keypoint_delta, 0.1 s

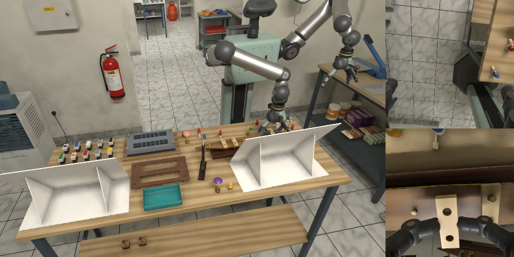R 385 766 1012, -3 100 -2, 98 3 18, 18, tips 0 -20 128, 23 91 138, 0 16 130, -23 92 138. L 749 584 1201, 0 100 0, -98 0 -20, 126, tips 0 76 145, 23 -102 129, 0 -74 147, -23 -102 129. Base. Camera 850, -2 58 81, 100 3 0

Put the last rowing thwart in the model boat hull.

R500505501514501502485500497t500503499i500500500m500496498r500500500 L500500500500500500500500500t500500500i500499499r500499499 B500500500
